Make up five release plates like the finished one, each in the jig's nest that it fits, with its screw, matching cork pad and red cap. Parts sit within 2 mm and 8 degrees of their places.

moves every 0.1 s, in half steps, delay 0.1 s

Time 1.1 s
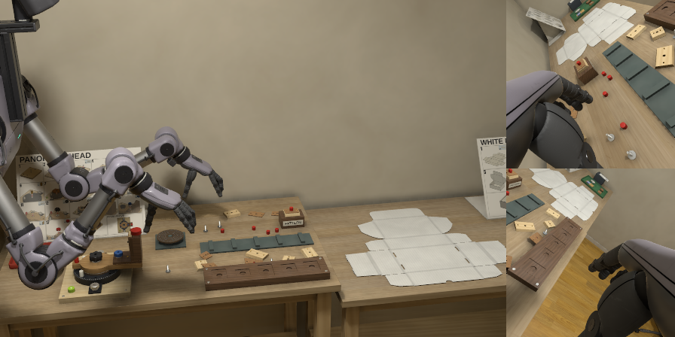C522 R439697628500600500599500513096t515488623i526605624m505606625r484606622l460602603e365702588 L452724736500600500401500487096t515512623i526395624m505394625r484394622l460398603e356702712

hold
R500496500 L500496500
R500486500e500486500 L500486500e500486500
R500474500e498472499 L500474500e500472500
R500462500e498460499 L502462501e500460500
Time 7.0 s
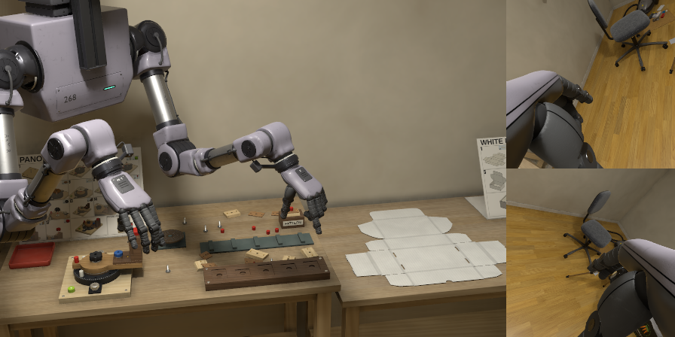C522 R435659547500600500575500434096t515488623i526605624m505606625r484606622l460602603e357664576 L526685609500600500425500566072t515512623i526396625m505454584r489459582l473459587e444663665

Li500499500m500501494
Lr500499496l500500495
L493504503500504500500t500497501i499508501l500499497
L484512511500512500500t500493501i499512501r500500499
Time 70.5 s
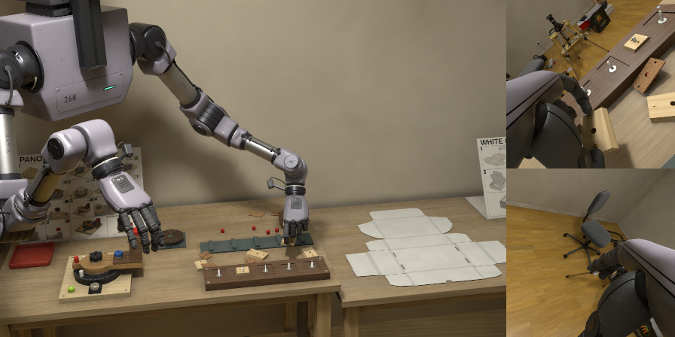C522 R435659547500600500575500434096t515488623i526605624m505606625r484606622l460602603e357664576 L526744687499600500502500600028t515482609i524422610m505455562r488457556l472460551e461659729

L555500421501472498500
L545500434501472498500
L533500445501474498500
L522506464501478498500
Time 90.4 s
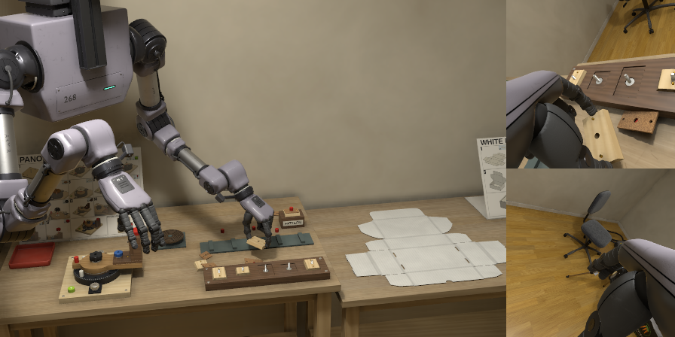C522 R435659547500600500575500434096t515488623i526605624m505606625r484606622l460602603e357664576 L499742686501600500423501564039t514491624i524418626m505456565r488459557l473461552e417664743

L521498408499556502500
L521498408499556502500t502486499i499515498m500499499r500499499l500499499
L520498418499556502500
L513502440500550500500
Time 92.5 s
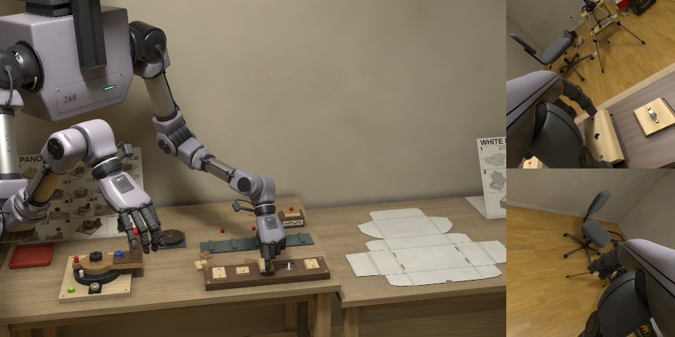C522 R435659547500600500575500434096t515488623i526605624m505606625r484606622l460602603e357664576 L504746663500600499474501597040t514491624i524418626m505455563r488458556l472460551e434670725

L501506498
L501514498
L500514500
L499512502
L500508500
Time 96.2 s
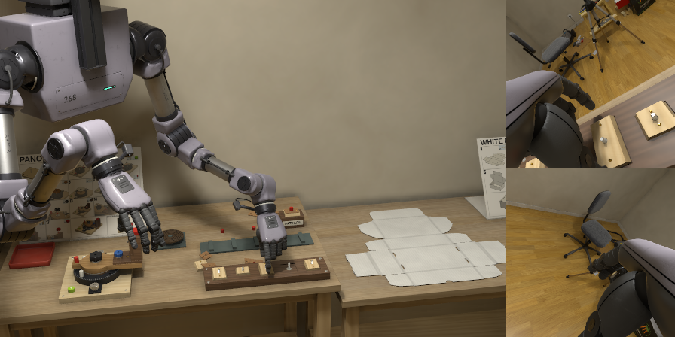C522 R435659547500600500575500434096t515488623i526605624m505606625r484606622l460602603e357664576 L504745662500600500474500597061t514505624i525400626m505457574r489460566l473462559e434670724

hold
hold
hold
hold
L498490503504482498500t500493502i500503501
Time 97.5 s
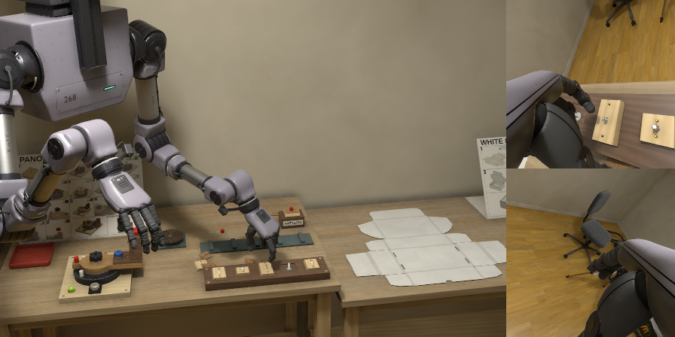C522 R435659547500600500575500434096t515488623i526605624m505606625r484606622l460602603e357664576 L499743670496599515416489554044t515495623i524415620m505457574r489460566l473462559e414673717

L487502529514438504500t500496500i500503500
L487500529513438506500t500500499i500500499
L487500529512438507500t500499499i500500499
L492504525512440507500t500495498i500504499m500500499r500500499l500500499
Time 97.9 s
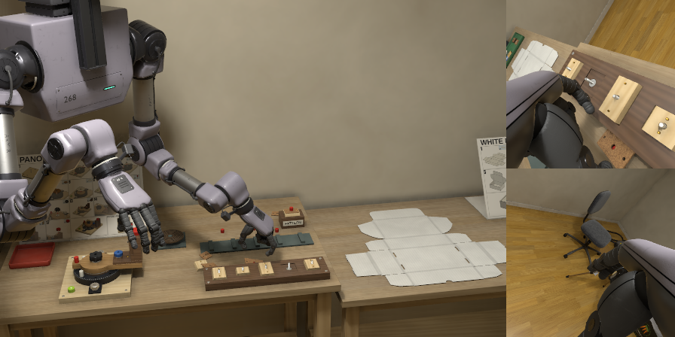C522 R435659547500600500575500434096t515488623i526605624m505606625r484606622l460602603e357664576 L496743677484597519402482510040t515492621i524417619m505457574r489460566l473462559e412673712

L493508519511442509500t500500498i500499500m500499500r500501500l500501500
L497510512508452510500t500501498m500500501r500500501
L498512508505464508500m500500501r500500501l500500501
L501508503502480504500
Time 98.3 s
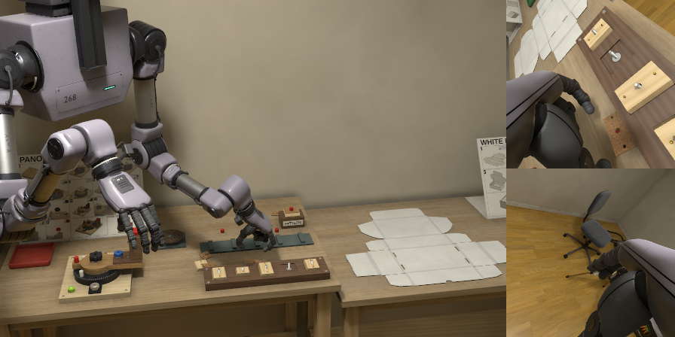C522 R435659547500600500575500434096t515488623i526605624m505606625r484606622l460602603e357664576 L494744680471594516407476472039t515491618i524417618m505456575r489460566l473463559e417674707

L500504500502492501500
hold
hold
L500512500498500499500
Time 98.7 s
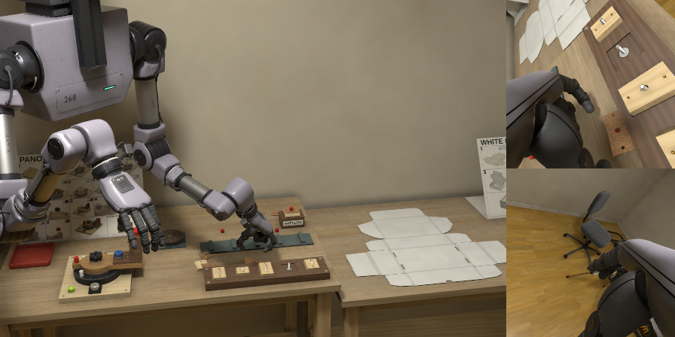C522 R435659547500600500575500434096t515488623i526605624m505606625r484606622l460602603e357664576 L494745681469594515409476466040t515491617i524416618m505456575r489460566l473462560e418674706

L503524499494500499500
L502532501
L500532500
L498530499499500497500
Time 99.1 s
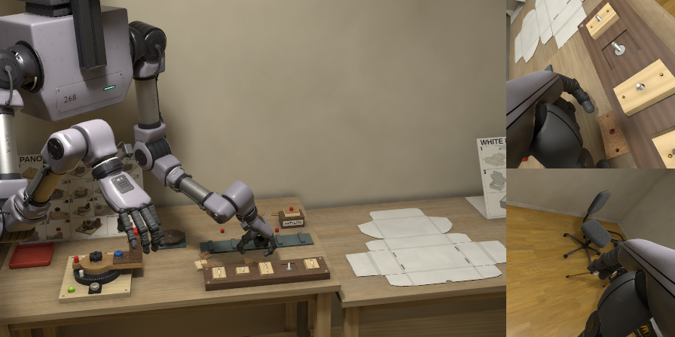C522 R435659547500600500575500434096t515488623i526605624m505606625r484606622l460602603e357664576 L494750681470595512409475467040t515491617i524416618m505456575r489460566l473462560e419674706

L498524499
L500516500
L501510498t500499498i500502498
L500508500t500495493i500505493
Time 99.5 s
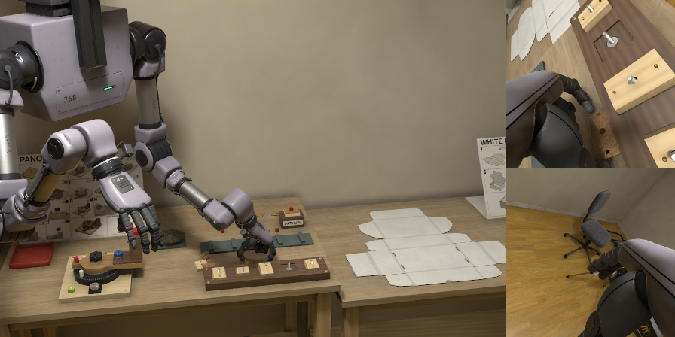C522 R435659547500600500575500434096t515488623i526605624m505606625r484606622l460602603e357664576 L494755680471595512409476467039t515491617i524416618m505456575r489460566l473462560e419674705

L497508501
L499508502t500496494i500504495
L500506500t500496497i500504498
L500504500t500495498i500505498
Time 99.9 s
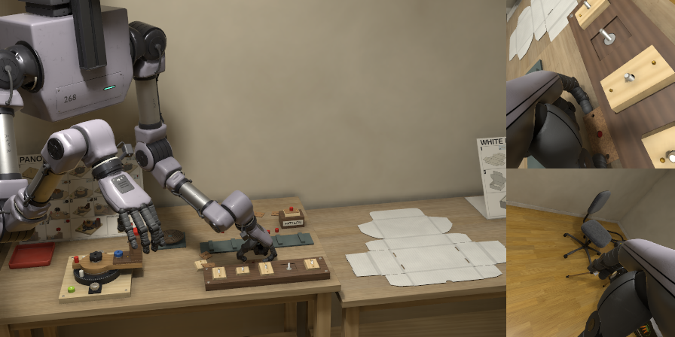C522 R435659547500600500575500434096t515488623i526605624m505606625r484606622l460602603e357664576 L494757680471595512409476467031t515485610i524422611m505456575r489460566l473462560e420675705

hold
Lt500496500i500504500
L500498500t500495500i500505500
L500492500i500505500
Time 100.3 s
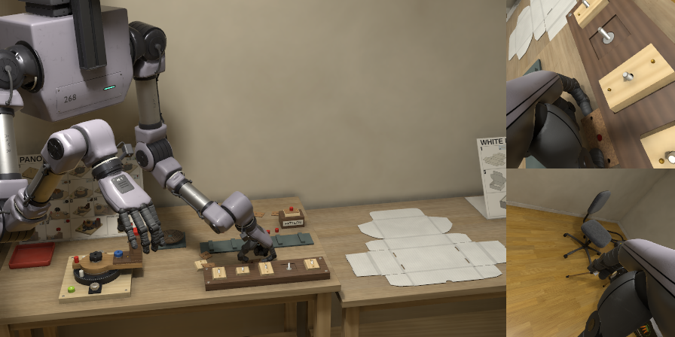C522 R435659547500600500575500434096t515488623i526605624m505606625r484606622l460602603e357664576 L494757680471595512409476467023t515480609i523428610m505456575r489460566l473462560e420675705

L500482500t500497500i500505500
L500468500t500498500i500505500
L500458500500498500500t500498500i500505500
L501454498499484497500t500498500i500505500
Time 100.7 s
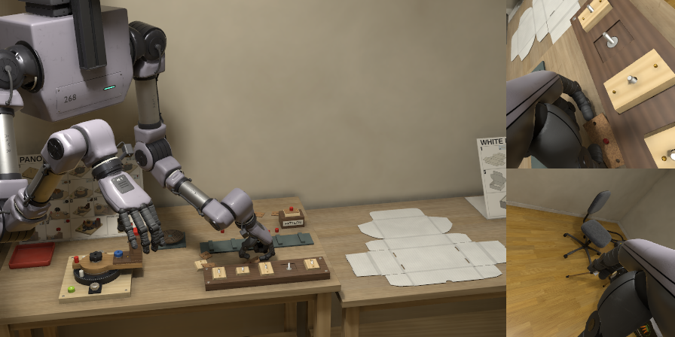C522 R435659547500600500575500434096t515488623i526605624m505606625r484606622l460602603e357664576 L494752680471595512409476467015t516476609i523435610m505456575r489460566l473462560e418674706

L501460494499466494500t500497500i500505500
L506476487498452492500t500496500i500505500
L508490484499446490500t500496500i500505500
L508498479500442488500t500496500i500505500
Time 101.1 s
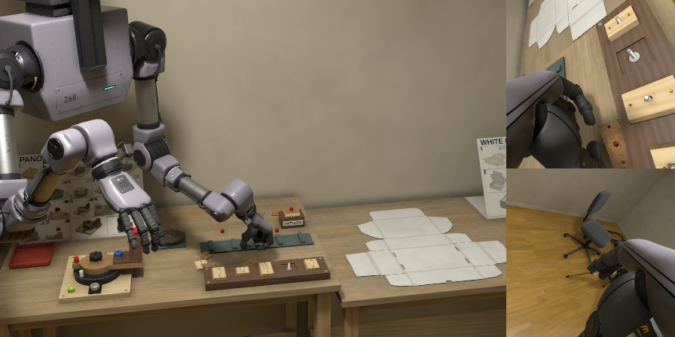C522 R435659547500600500575500434096t515488623i526605624m505606625r484606622l460602603e357664576 L495745678474596503420480443008t516472609i522441610m505456575r489460566l473462560e419675703

L508502475500442488500t500496500i500505500
L509502470503442488500t500496500i500505500
L509500470505442489500t500496500i500505500
L508500467505440489500t500495500
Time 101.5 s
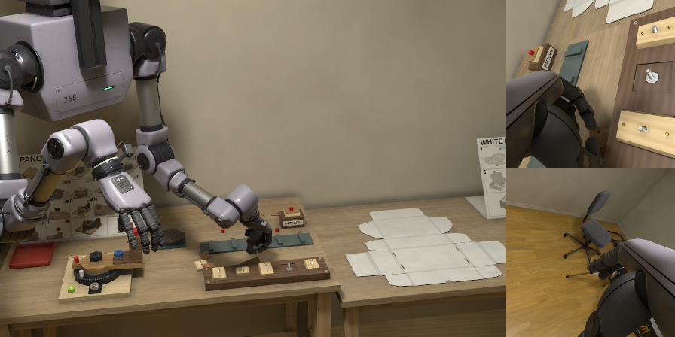C522 R435659547500600500575500434096t515488623i526605624m505606625r484606622l460602603e357664576 L497745672483598495449487415000t516467609i521447610m505456575r489460566l473462560e424674693

L510498469506442490500t500495500i500502500
L509500470508442491500t500495500
L509500470508442491500t500495500
L507500474510444492500t500495499
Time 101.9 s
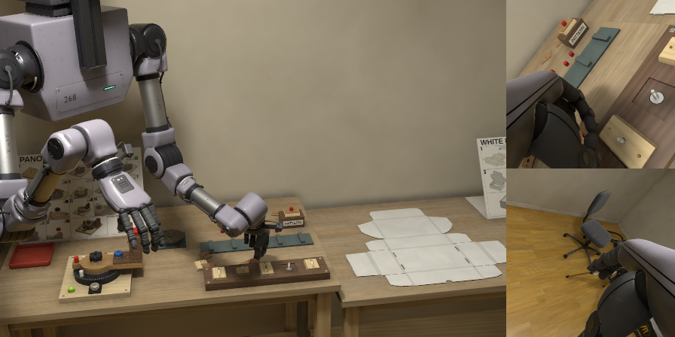C522 R435659547500600500575500434096t515488623i526605624m505606625r484606622l460602603e357664576 L499745666494600494490493401000t516462609i521450610m505456575r489460566l473462560e433672682

L505500480509446494500t500498498i500502498m500500499r500500499l500500499
L503506488508454495500t501496497i500505497m500500497r500500497l500500498
L502510492507466497500l500500497
L500508496503480499500m500500497r500500497
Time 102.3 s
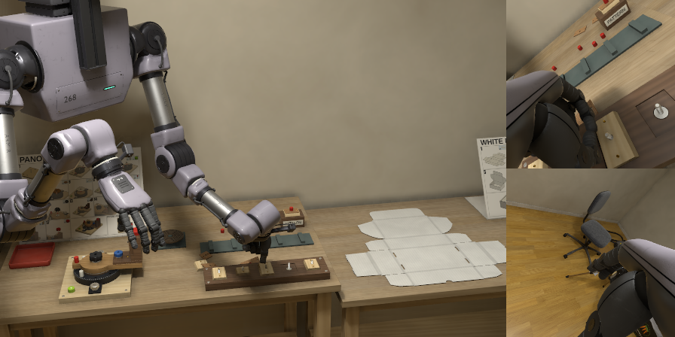C522 R435659547500600500575500434096t515488623i526605624m505606625r484606622l460602603e357664576 L500746662500600499526499403000t515460608i521450609m505456573r489460564l473462558e442668675

Lm500500497r500500497l500500498
Lm500500497r500500497l500500498
Lm500500497r500500497l500500498
L502498501502504501500l500500498
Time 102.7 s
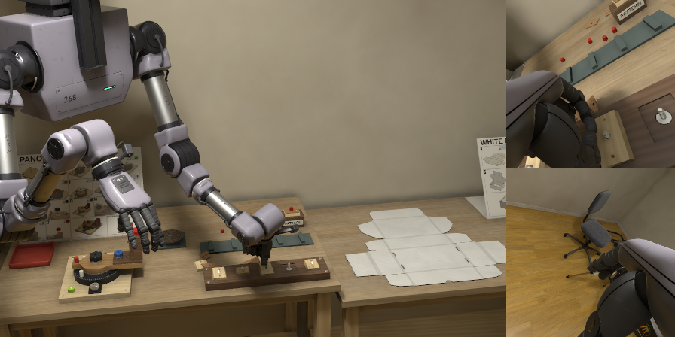C522 R435659547500600500575500434096t515488623i526605624m505606625r484606622l460602603e357664576 L500747662500600500531500405000t515460608i521450609m505456569r489460561l473462556e443667674

L506490509503516502500t500504503i500495503m500501500r500500501l500499500
L512484515505532503500t500517507i502479508m500500504r500500504l500500503
L517486527510546504500t499528508i502472509m500500506r500500506l500500505
L523490535511556505500t500524505i502473505
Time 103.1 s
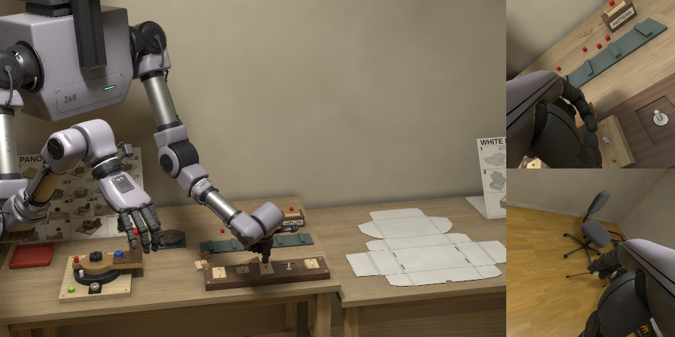C522 R435659547500600500575500434096t515488623i526605624m505606625r484606622l460602603e357664576 L502745664498600503515503401008t515470613i522437615m505457570r489460562l473462557e441669676

L526498542512556503500t500516502m500500503
L523500542512556500500
L511502540512558500500
L497502536513558498500
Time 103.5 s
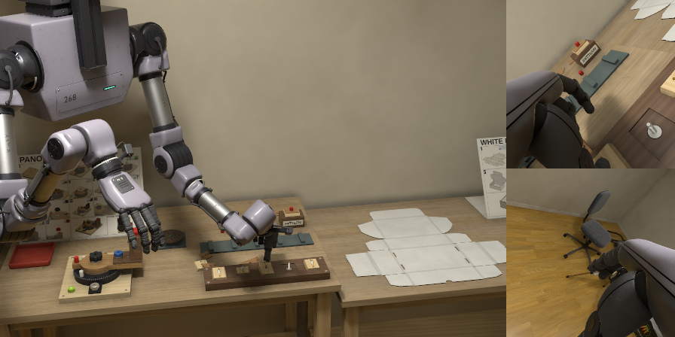C522 R435659547500600500575500434096t515488623i526605624m505606625r484606622l460602603e357664576 L507744673499599512474512404039t515491617i524417618m505457574r489460566l473462559e434672684

L479502530512558496500
L466500521510558495500
L451500515510558495500
L445500509510558495500
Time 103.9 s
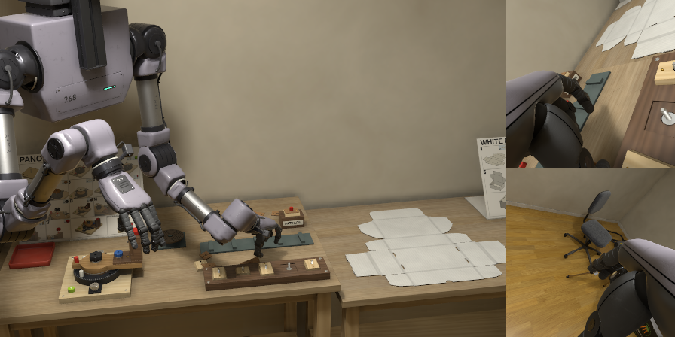C522 R435659547500600500575500434096t515488623i526605624m505606625r484606622l460602603e357664576 L502744679508598520437520425040t515491617i524416618m505457574r489460566l473462559e417674695

L445506506510558492500
L453510504508554491500
L467514501504544493500
L481514500503534495500
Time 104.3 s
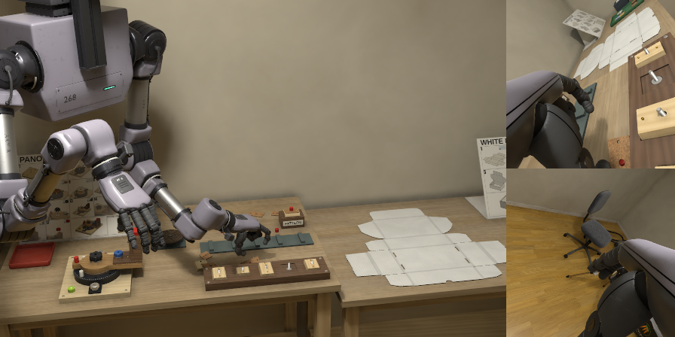C522 R435659547500600500575500434096t515488623i526605624m505606625r484606622l460602603e357664576 L492745680520596521414528457040t515491617i524416618m505457574r489460566l473462559e401672705

L491510499502520497500
hold
hold
hold
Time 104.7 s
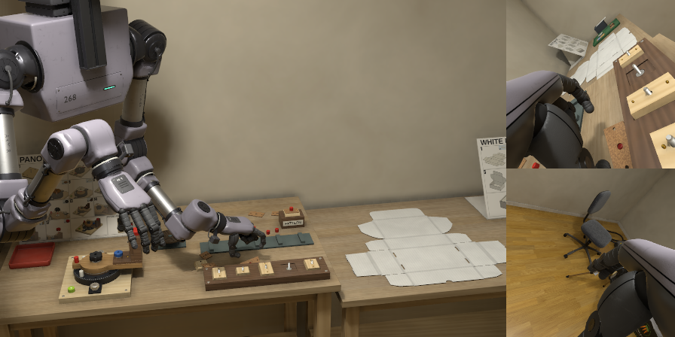C522 R435659547500600500575500434096t515488623i526605624m505606625r484606622l460602603e357664576 L491746680525595520410530468040t515491617i524416618m505457574r489460566l473462559e400672708

L498520499503502499500
L497538498506502499500
L497540498506502499500
L498528499
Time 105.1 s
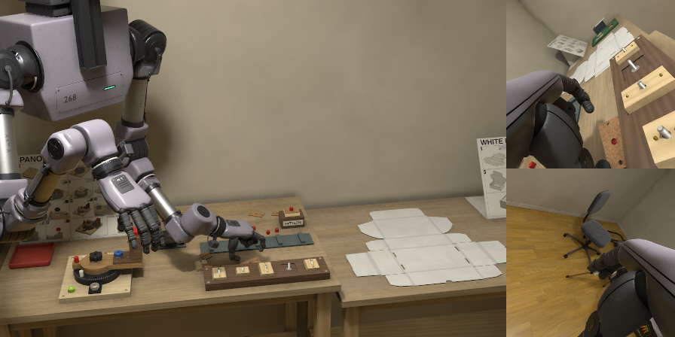C522 R435659547500600500575500434096t515488623i526605624m505606625r484606622l460602603e357664576 L490751680525594522410531470040t515491617i524416618m505457574r489460566l473462559e403673706

L500518500
L500510500t500498498i500502498
L500508500t501495493i500505493
L502508501t500495493
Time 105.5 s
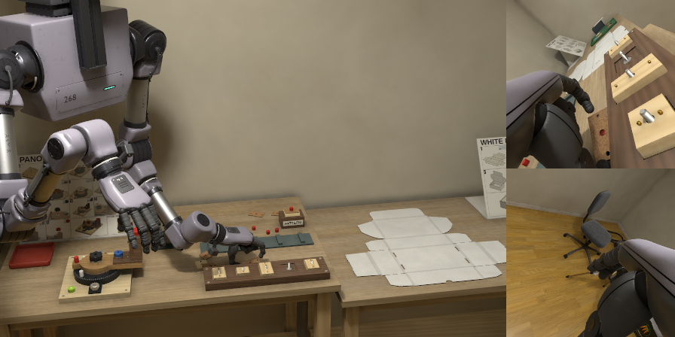C522 R435659547500600500575500434096t515488623i526605624m505606625r484606622l460602603e357664576 L490755680526594523410532470037t515490616i524418617m505457574r489460566l473462559e404673705

L503508502t500495494i500504494
L503506502t500499500i500500499
L502504501t500498501i499504500m500500499
Lt500496501i499507500m500500497r500500497l500500497
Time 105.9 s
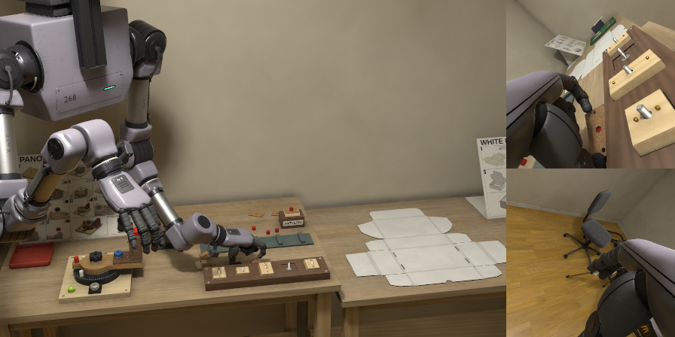C522 R435659547500600500575500434096t515488623i526605624m505606625r484606622l460602603e357664576 L491756680526594523410532470033t515486610i524420611m505457574r489460566l473462559e405673705

hold
Lt501495499m500500497r500500497
L497496501m500500497r500500497l500500498
L497486501
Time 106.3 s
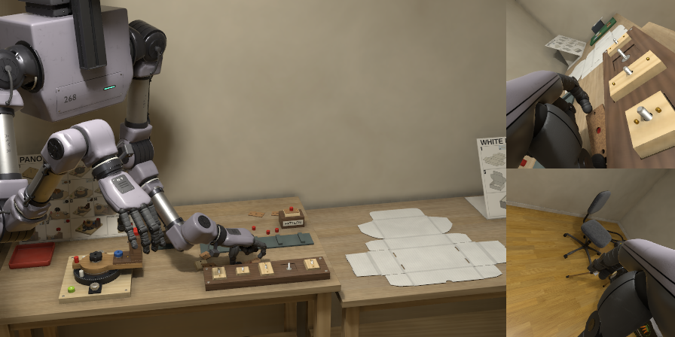C522 R435659547500600500575500434096t515488623i526605624m505606625r484606622l460602603e357664576 L491756680526594523410532470033t515486611i524420612m505457571r489460562l473462556e405673706

L499470502m500500497r500500497l500500498
L502458501500496500500
L511456502496484502500m500500497r500499498l500499498
L522460499495468504500
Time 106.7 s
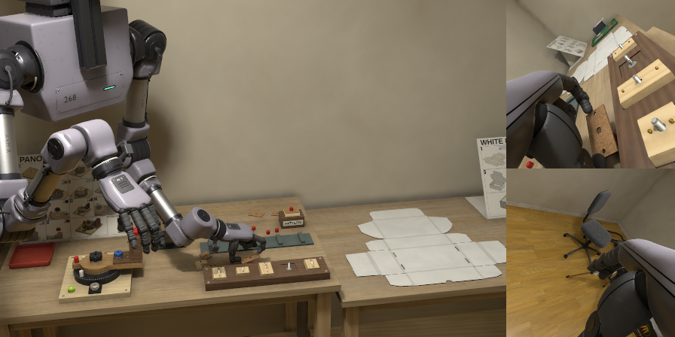C522 R435659547500600500575500434096t515488623i526605624m505606625r484606622l460602603e357664576 L491749680525594523411531468033t515487611i524421612m505457567r489460559l473462554e402672706

L536476499493454507500
L547490496490446508500t501495499m500499498r500499499l500499499
L556498497490444505500
L555498491490442505500
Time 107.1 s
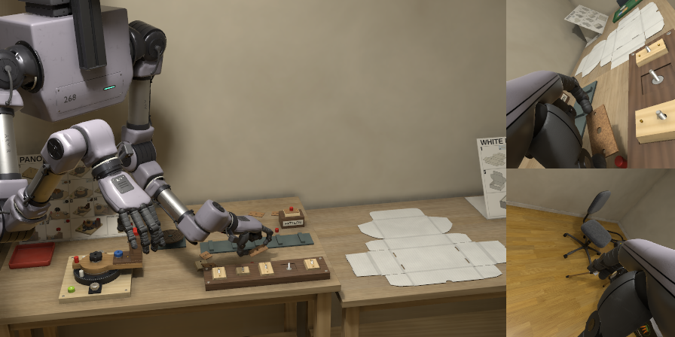C522 R435659547500600500575500434096t515488623i526605624m505606625r484606622l460602603e357664576 L498745680513597522425524438033t515486611i524421612m505456565r488458558l472461553e415674697

L547498484490442505500
L535498477488442504500
L519500469487442502500
L506500464487444502500
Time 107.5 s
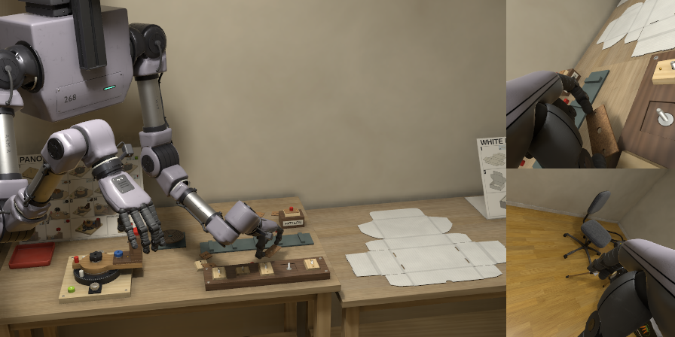C522 R435659547500600500575500434096t515488623i526605624m505606625r484606622l460602603e357664576 L506745676502599516456515411033t515486611i524421612m505456564r488458557l472460552e432673686

L490498459488442500500
L479496457487444499500
L473498460488446497500
L476500466490448496500
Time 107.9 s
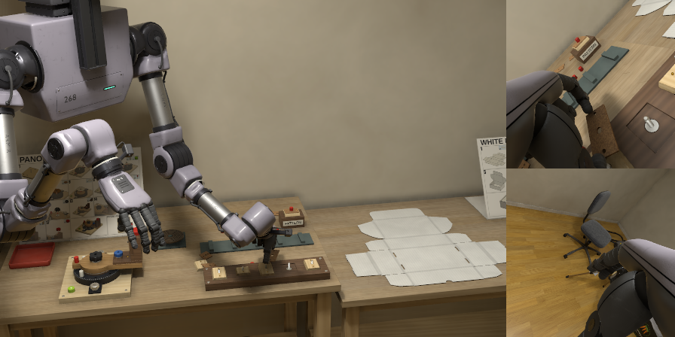C522 R435659547500600500575500434096t515488623i526605624m505606625r484606622l460602603e357664576 L504745667498600506496506400033t515486611i524421612m505456564r488458557l472460552e439669677

L482506475492456498500
L489512487492466498500
L493510496497480498500
hold
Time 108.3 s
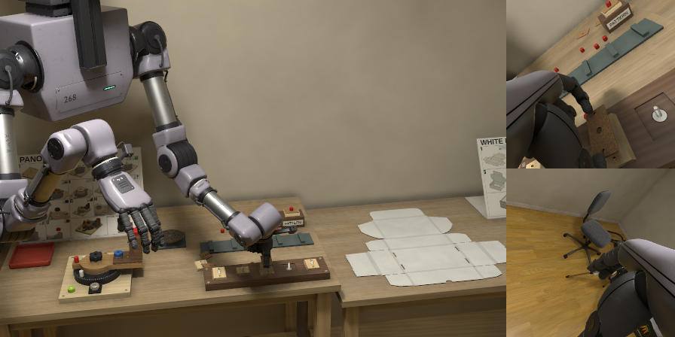C522 R435659547500600500575500434096t515488623i526605624m505606625r484606622l460602603e357664576 L500747662500600500525500403033t515486611i524421612m505456564r488458557l472460552e442668675

hold
hold
L504500498498500515500
L507502497498500527500
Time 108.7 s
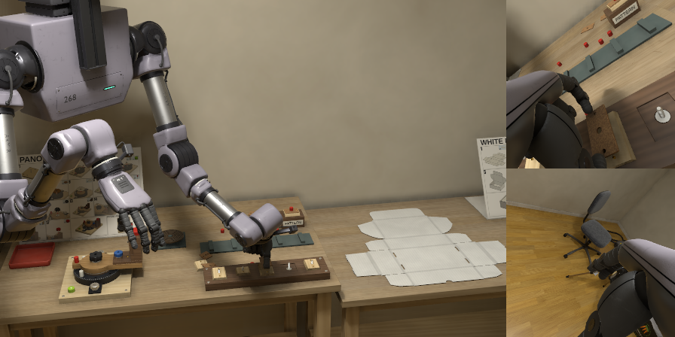C522 R435659547500600500575500434096t515488623i526605624m505606625r484606622l460602603e357664576 L500747662499600500526501404033t515486611i524421612m505456564r488458557l472460552e444667674

L509502496499500521500
L501508498499500509500
L497512501
L499514502t502495499i499506498
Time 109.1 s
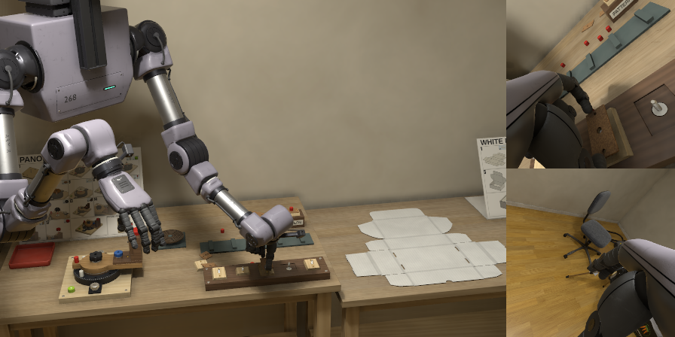C522 R435659547500600500575500434096t515488623i526605624m505606625r484606622l460602603e357664576 L500748662487599499526503404033t515486611i524421612m505456564r488458557l472460552e450664671

L500512500
L499512497
L499510497
L501506498
